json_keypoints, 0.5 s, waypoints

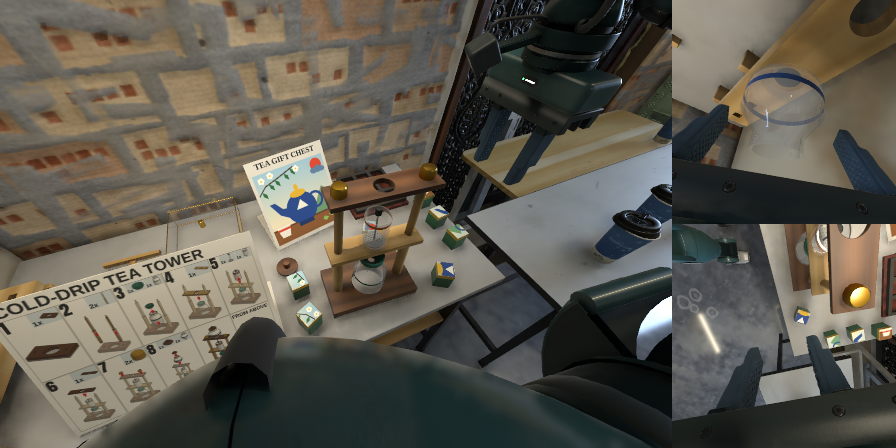R 335 -310 446, 0 0 -100, 99 12 0, 46. L 399 627 160, 46 35 -82, -61 80 0, 107. Base. Head -15 48. Camera 105 -20 653, 65 -17 -74, -26 -97 0
{"right": {"points": [334.7, -310.1, 566.1, 302.3, -314.0, 446.1, 367.7, -306.4, 446.2]}, "left": {"points": [344.5, 585.5, 258.8, 360.8, 677.6, 160.3, 437.9, 576.3, 160.6]}, "base": [0.0, 0.0, 0.000], "head": [-0.261, 0.839]}

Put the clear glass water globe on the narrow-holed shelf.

{"right": {"points": [334.5, -309.8, 566.3, 302.1, -313.8, 446.3, 367.5, -306.2, 446.4]}, "left": {"points": [362.6, 597.3, 226.3, 378.9, 689.4, 127.8, 456.0, 588.1, 128.0]}, "base": [0.0, -0.2, 0.000], "head": [-0.264, 0.838]}
